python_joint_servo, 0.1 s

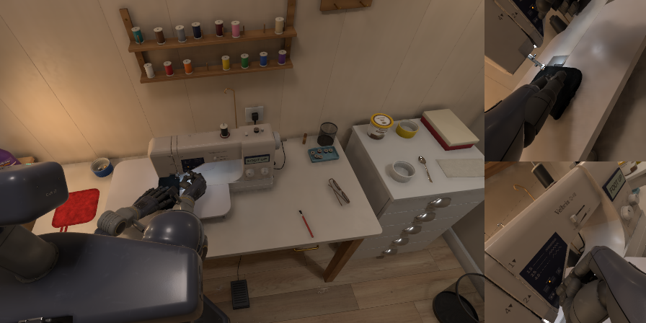R joints 34 -22 -39 115 -57 -25 125, 494 -181 913, 90 35 -24, 36 -93 0, 0, tips 21 44 80, 17 47 124, 6 43 75, -10 40 66, -23 39 60. L joints 36 -5 -72 110 -10 -61 3, 402 -29 794, 19 -5 -98, -84 51 -18, 30, tips 56 -104 74, 27 -144 97, 4 -153 102, -18 -145 97, -39 -123 85. Torso joints 544. Base. Camera -172 -343 1749, 64 -5 -77, -12 -99 -4
right.servo_j([0.602, -0.389, -0.683, 2.008, -1.000, -0.438, 2.184])
right.gripper.move(0.000)
right.move_thumb(0.021, 0.044, 0.080)
right.move_index(0.017, 0.047, 0.124)
right.move_middle(0.006, 0.043, 0.075)
right.move_ring(-0.010, 0.040, 0.066)
right.move_little(-0.023, 0.039, 0.060)
left.servo_j([0.627, -0.084, -1.250, 1.912, -0.177, -1.057, 0.046])
left.gripper.move(0.030)
left.move_thumb(0.056, -0.104, 0.074)
left.move_index(0.027, -0.144, 0.097)
left.move_middle(0.004, -0.153, 0.102)
left.move_ring(-0.018, -0.145, 0.097)
left.move_little(-0.039, -0.123, 0.085)
torso.move(0.544)
base.move(0.000, 0.000, 0.000)

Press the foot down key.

right.servo_j([0.604, -0.378, -0.688, 2.002, -0.996, -0.444, 2.184])
right.move_index(0.017, 0.048, 0.124)
left.servo_j([0.629, -0.060, -1.264, 1.904, -0.165, -1.081, 0.067])
left.gripper.move(0.026)
left.move_index(0.027, -0.143, 0.097)
left.move_middle(0.004, -0.146, 0.109)
left.move_ring(-0.018, -0.144, 0.098)
